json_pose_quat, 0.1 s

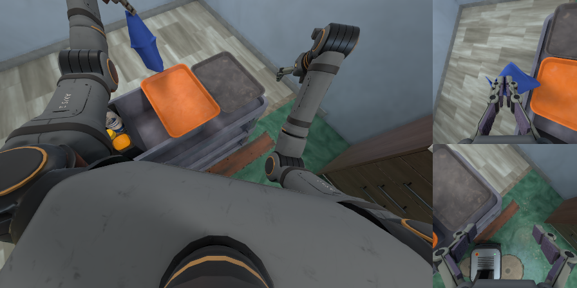R 583 -191 1102, 44 -5 -90, -1 -100 5, 106. L 740 496 1181, 58 5 -82, -44 -82 -36, 3. Camera 110 13 1526, 35 7 -93, 20 -98 0
{"right": {"position": [0.583, -0.191, 1.102], "rotation": [0.028, 0.974, 0.000, 0.226], "gripper": 0.106}, "left": {"position": [0.740, 0.496, 1.181], "rotation": [0.114, -0.913, 0.273, -0.281], "gripper": 0.003}}

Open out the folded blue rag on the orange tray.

{"left": {"rotation": [0.115, -0.913, 0.273, -0.280]}}
